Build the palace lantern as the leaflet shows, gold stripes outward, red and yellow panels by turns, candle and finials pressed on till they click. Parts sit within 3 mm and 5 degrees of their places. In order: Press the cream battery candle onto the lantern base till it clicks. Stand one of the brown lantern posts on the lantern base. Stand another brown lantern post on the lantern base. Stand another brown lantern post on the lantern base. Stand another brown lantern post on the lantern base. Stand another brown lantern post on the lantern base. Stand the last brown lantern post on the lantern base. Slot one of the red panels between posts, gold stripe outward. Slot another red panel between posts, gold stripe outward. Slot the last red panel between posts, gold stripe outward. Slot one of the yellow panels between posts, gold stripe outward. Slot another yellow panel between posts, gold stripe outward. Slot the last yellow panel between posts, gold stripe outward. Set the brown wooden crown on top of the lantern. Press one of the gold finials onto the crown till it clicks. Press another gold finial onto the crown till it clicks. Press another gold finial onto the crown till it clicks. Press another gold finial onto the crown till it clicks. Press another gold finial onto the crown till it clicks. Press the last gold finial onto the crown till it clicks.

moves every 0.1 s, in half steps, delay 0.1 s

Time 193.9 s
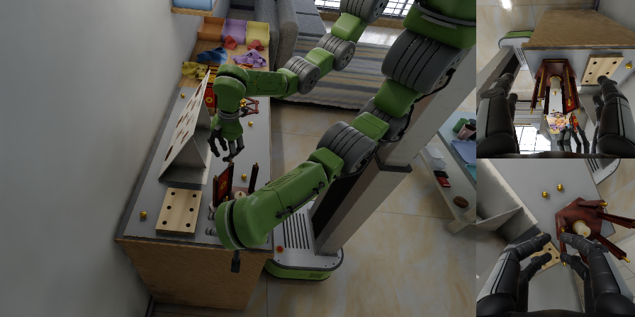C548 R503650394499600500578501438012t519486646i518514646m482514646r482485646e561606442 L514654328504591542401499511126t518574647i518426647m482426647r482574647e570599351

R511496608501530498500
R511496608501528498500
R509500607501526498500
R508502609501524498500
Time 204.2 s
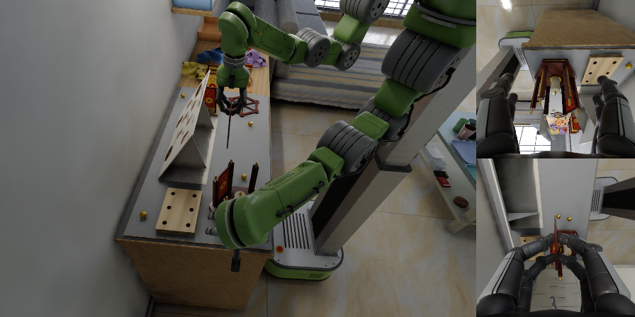C548 R505623414501600499600499498000t519494645i518507646m482507645r482494645e567588454 L514653328504591542401499511126t518574647i518426647m482426647r482574647e570599351

R540470443499468502500
R561484436499468502500
R574494433499468502500
R576500430498468499500
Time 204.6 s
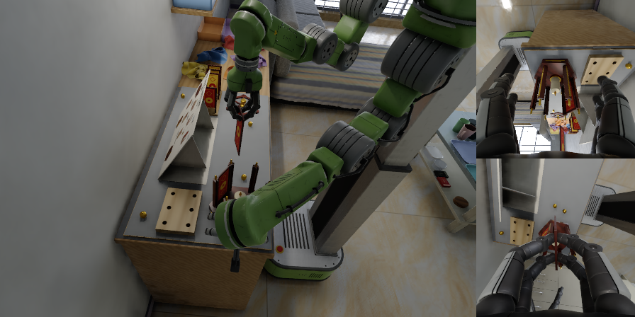C548 R514619401500600500597500522000t519494645i518507646m482507645r482494645e569583448 L514654328504591542401499511126t518574647i518426647m482426647r482574647e570599351

R573504430498472499500
R569510432498478499500e522500469
R561508439500484500500e521498471
R549504452500490500500e514500476
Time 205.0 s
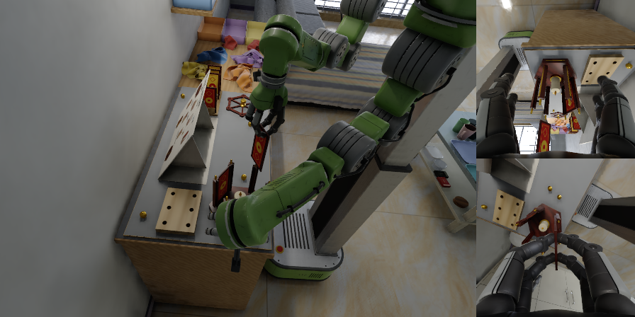C548 R529620385501600500591500541000t519494645i518507646m482507645r482494645e575583442 L514653328504591542401499511126t518574647i518426647m482426647r482574647e570598351

R532502472497494500500e508502483
R517500491e502502494
Re500500497
R502498504
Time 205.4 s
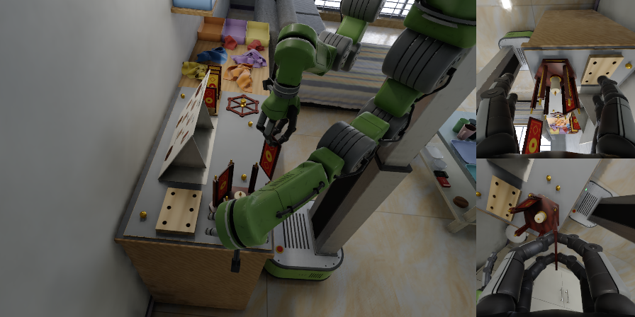C548 R535621380500600499590500544000t519494645i518507646m482507645r482494645e578583439 L514653328504591542401499511126t518574647i518426647m482426647r482574647e570598351

hold
R499500507501500498500
R496504512
R496512515501500498500
